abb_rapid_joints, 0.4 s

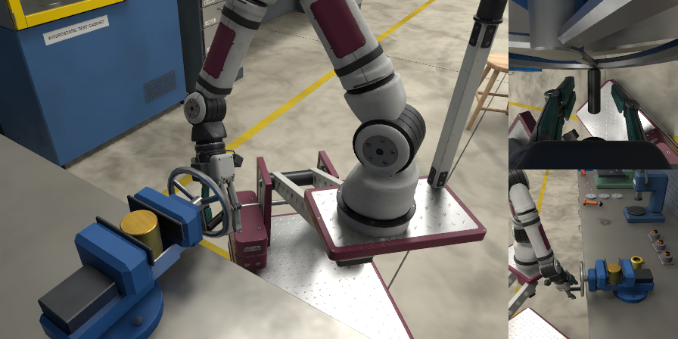R joints 131 28 22 132 30 38 -86, 290 -341 866, 51 3 -86, -65 -64 -41, 60. Torso joints 355. Camera 958 -385 1491, -80 14 -59, 17 98 0
MoveAbsJ [131.0,28.4,22.3,131.7,29.5,38.4,-86.2], vmax, fine, tool0;
g_MoveTo 59.8;
Set_torso [355.2];

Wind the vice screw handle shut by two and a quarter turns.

MoveAbsJ [134.4,23.4,22.0,129.4,26.6,46.4,-84.8], vmax, fine, tool0;
